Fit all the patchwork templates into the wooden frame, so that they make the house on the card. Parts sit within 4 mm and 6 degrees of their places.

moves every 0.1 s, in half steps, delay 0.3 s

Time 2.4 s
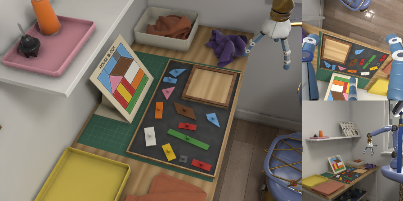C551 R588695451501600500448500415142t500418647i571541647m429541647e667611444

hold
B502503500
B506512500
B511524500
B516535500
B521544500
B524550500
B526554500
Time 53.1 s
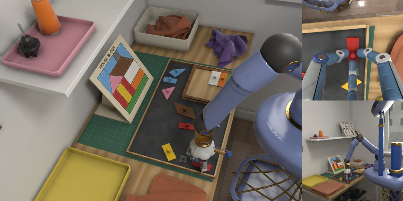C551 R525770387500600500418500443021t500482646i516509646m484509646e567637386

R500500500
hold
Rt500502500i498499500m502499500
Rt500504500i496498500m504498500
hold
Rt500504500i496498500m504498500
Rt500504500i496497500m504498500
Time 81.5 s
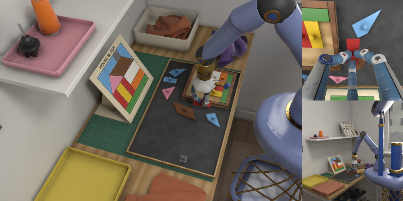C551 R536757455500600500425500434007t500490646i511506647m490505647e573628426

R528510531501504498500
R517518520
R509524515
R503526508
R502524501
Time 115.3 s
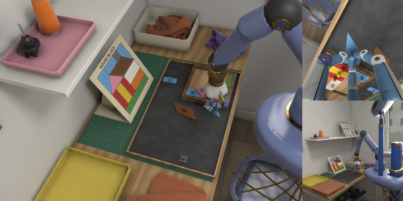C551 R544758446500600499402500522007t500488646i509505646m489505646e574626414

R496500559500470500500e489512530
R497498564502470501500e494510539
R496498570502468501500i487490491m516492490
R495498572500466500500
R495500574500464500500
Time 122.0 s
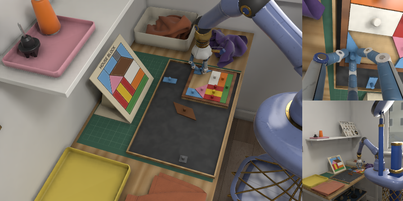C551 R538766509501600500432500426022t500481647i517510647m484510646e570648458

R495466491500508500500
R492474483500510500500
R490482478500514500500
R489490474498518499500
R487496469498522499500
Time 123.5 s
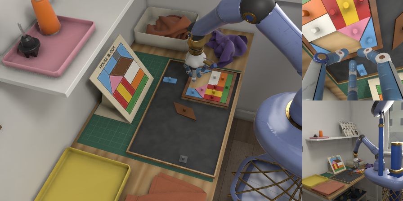C551 R528757484500600500403500475022t500481647i517510647m484510646e565639436

R481500448500534500500
R481498448500532500500
R479498452500530500500
R478498456498530499500e489504460
R481500459498528499500
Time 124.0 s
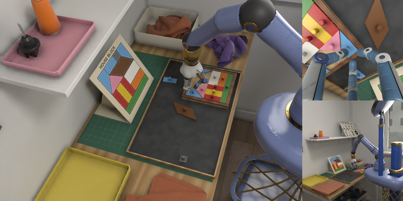C551 R523757469500600500400500507022t500481647i517510647m484510646e562638425

R483502462500526500500
R486502466500522500500
R488502467499520502500
R489504474499518502500
R493506480500514500500
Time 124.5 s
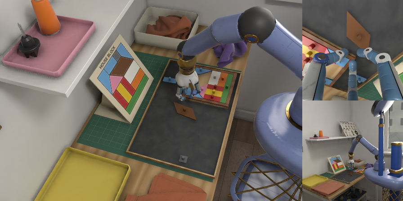C551 R518757458501600500406501533022t500481647i517510647m484510646e560639416

R495506487500510500500
R497504492500506500500
hold
R501500498
hold
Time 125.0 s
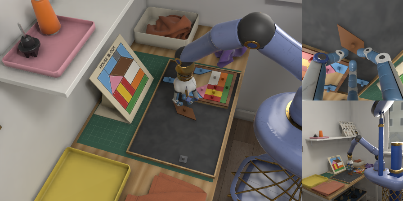C551 R516758453500600500410500544022t500481647i517510647m484510646e559640413

hold
R499504502
R499510502
R500518500
R501524498
R501528498
R501530498
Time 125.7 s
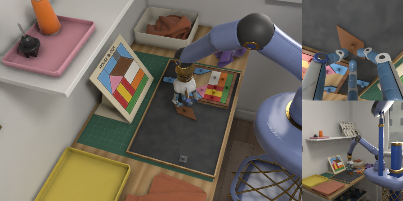C551 R516760453500600500410500544022t500481647i517510647m484510646e558641413

R501528498
R501524498
R501520498
R500514500
hold
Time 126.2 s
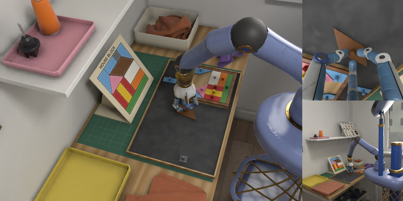C551 R516768452500600500410500544022t500481647i517510647m484510646e555645414

hold
hold
Rt500506500i495497500m503498501
hold
Rt500506499i495497499m504498500
Rt500506500i494497500m505497500
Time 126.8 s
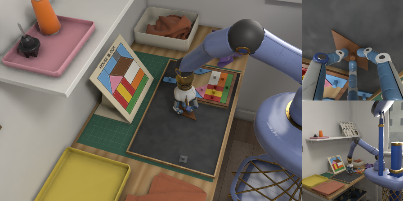C551 R516770452500600500410500544022t500481647i517510647m484510646e554646415

Rt500505500i495497500m505497500
Rt500500499i499500500m502498500
Rt500505497i493496496m506496496
Rt500510494i487492491m512493491
Rt500512494i485491490m514492491
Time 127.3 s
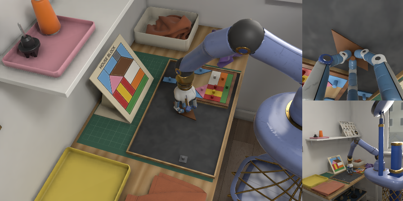C551 R516770452500600500410500544009t500489648i511506648m488507648e554646415

Rt500509496i488493493m511494494
Ri489494493m511494494
hold
hold
R500492500
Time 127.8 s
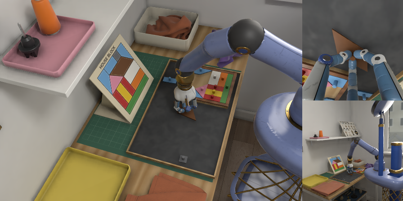C551 R516770452500600500410500544007t500489646i510506647m489506646e554646415

R500484500
R500474500
R499464502
R499458502500498500500e514480487
R501460503500496500500
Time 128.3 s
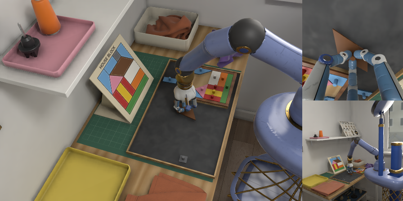C551 R516768452500600500410500544007t500489646i510506646m489506646e555644414

R503468503500494500500
R506478507500492500500
R508490512500488500500
R507496514501486498500
R507498514499484497500
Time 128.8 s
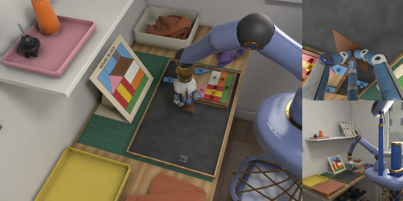C551 R516758453500600500409500541007t500489646i510506646m489506646e559639413

R509498515498480499500
R512500518500478500500
R513500521500476500500
R512500523500474500500
R514500523500474500500t500509495i489492493m512494493
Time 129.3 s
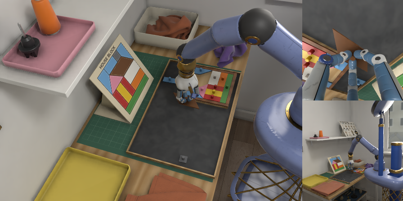C551 R518757457500600499403501526007t500489646i510506646m489506646e561638417

R514500523500472500500t500510494i487491492m514493492
R516500524500470500500
R517498527500470500500t500511494i485491491m515492491
R517496527500468500500t500512494i484491490m516491490
R517498527500468500500
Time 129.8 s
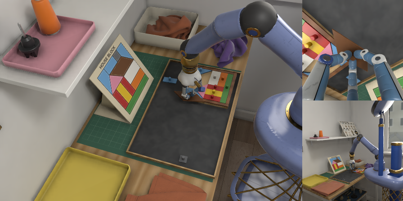C551 R522758463501600499400501500007t500490646i510506646m489507646e563637424

R516500529500466500500
R516500529500466500500
R516500529500466500500
R518500529500466500500e508500521
R518500529500466500500
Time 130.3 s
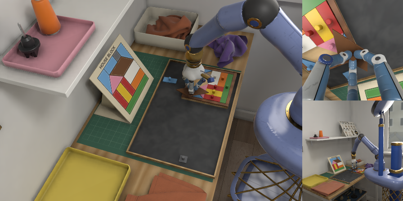C551 R526757471501600500405501469007t500490646i510506646m489507646e566636431

R518500529500466500500
R518498529500466500500
R514498528500468500500
R514498528502468501500
R515500526500470500500
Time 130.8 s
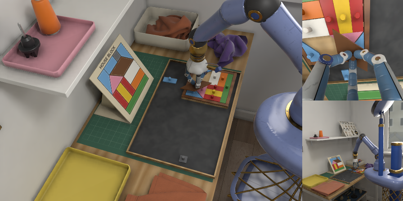C551 R531758479501600500420500440007t500490646i510506646m489507646e569636438

R515500526500470500500
R514500523500472500500
R514498523500474500500
R512500523500476500500
R513500521500476500500
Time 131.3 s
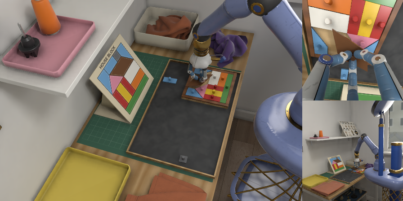C551 R534758487501600500441500419007t500490646i510506646m489507646e572636444

R510500517500478500500
R510498517500480500500
R509500515500484500500
R508500512500486500500
R504504510502488501500
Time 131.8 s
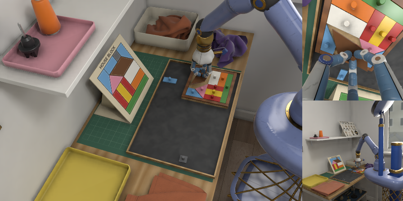C551 R537758492501600500461500408007t500490646i510506646m489507646e575636449

R503510508502492501500
R503516503500494500500
R503520503
R501524503
R500524500
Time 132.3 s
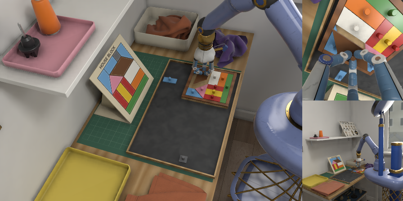C551 R539759495501600501472501404007t500490646i510506646m489507646e576638452

R501518498
R500512500
hold
hold
hold
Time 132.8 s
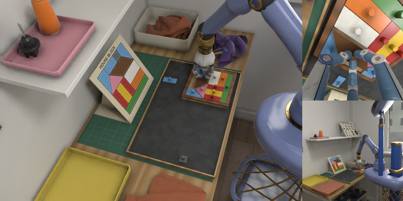C551 R539765495501600500472501404007t500490646i510506646m489507646e574641454

R503502499
R503504499500498500500e495502496
R503504499
hold
hold
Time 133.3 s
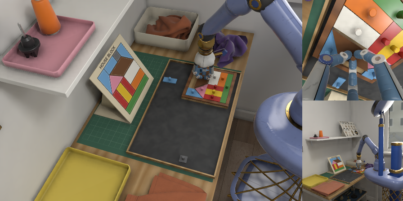C551 R539766495500600501473501404007t500490646i510506646m489507646e574641454

hold
R500500500
R500502500
R500506500
R501506498
R503504499
hold
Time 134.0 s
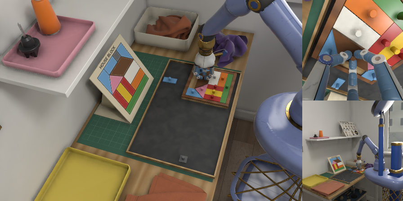C551 R539767495501600500473501404007t500490646i510506646m489507646e573642454

R502500501
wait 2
R501500498t500509496i488492493m512493493
Rt500503499i496497498m504498498
Rt500499500i501500500m500501500
Ri501501500m499501500
Rt500498500i502501500m499501500
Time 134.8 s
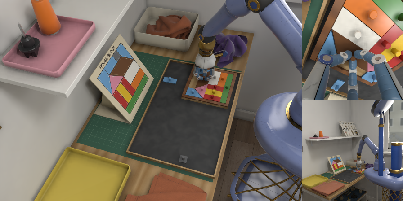C551 R540768495500600501473501404009t500489647i511506647m488507646e573642454

Ri502501500m498501500
Rt500495500i504503500m496502500
Rt500495500m496502500
Ri503502500m498501500
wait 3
R500494500
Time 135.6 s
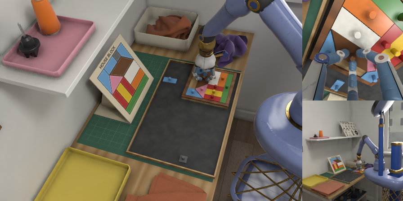C551 R540768495501600500473501404021t500482647i516509647m484509647e573642454

R500486500
R500476500
R499468497
R497466492500504500500
R496468485500506500500
R492474477498508499500
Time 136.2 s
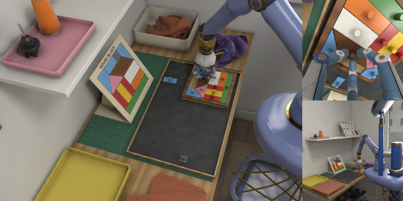C551 R540763494500600501473501404021t500482647i516509647m484509647e575639452

R490482467498510499500
R486490457500512500500
R483496447500516500500
R482502440500518500500
R478504434500520500500
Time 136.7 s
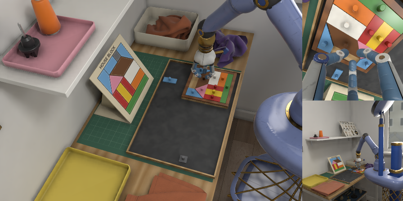C551 R537757487500600500465501406021t500482647i516509647m484509647e576634446

R478502430500522500500
R478500425498522499500
R475500422498524499500e483494447
R473500417500526500500
R473498415500526500500
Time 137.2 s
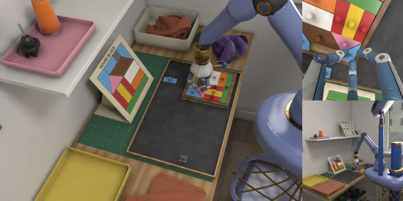C551 R532757469501600501447501415021t500482647i516509647m484509647e572632435

R476496414498526499500
R474498413498526499500
R472498412500526500500
R472500412500528500500
R475500411499528502500
